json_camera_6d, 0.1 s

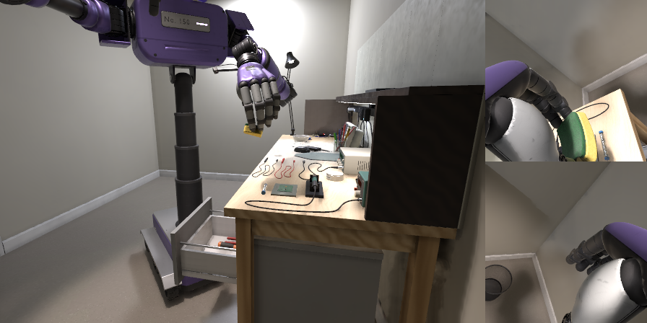R -203 -422 659, 1 97 23, 51 19 -84, 168, tips 26 -18 216, 37 182 218, 7 183 219, -22 184 213, -49 181 180. L 40 -138 957, 16 98 13, -6 -12 99, 75, tips 26 -30 218, 37 -131 220, 7 -131 219, -21 -125 213, -48 -128 191. Camera 674, -1 -97 -23
{"right": {"position": [-0.203, -0.422, 0.659], "rotation": [0.859, -0.123, 0.498, 0.513, 0.191, -0.837], "gripper": 0.168, "thumb": [0.026, -0.018, 0.216], "index": [0.037, 0.182, 0.218], "middle": [0.007, 0.183, 0.219], "ring": [-0.022, 0.184, 0.213], "little": [-0.049, 0.181, 0.180]}, "left": {"position": [0.040, -0.138, 0.957], "rotation": [-0.986, 0.162, -0.043, -0.063, -0.124, 0.990], "gripper": 0.075, "thumb": [0.026, -0.030, 0.218], "index": [0.037, -0.131, 0.220], "middle": [0.007, -0.131, 0.219], "ring": [-0.021, -0.125, 0.213], "little": [-0.048, -0.128, 0.191]}}

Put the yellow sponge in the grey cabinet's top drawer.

{"right": {"position": [-0.203, -0.422, 0.659], "rotation": [0.859, -0.125, 0.497, 0.513, 0.188, -0.838], "gripper": 0.168, "thumb": [0.026, -0.018, 0.216], "index": [0.037, 0.182, 0.218], "middle": [0.007, 0.183, 0.219], "ring": [-0.022, 0.184, 0.213], "little": [-0.049, 0.181, 0.180]}, "left": {"position": [-0.002, -0.102, 0.978], "rotation": [-0.984, 0.140, -0.110, -0.128, -0.123, 0.984], "gripper": 0.060, "thumb": [0.027, -0.033, 0.218], "index": [0.037, -0.129, 0.219], "middle": [0.007, -0.129, 0.219], "ring": [-0.022, -0.126, 0.213], "little": [-0.048, -0.129, 0.191]}}
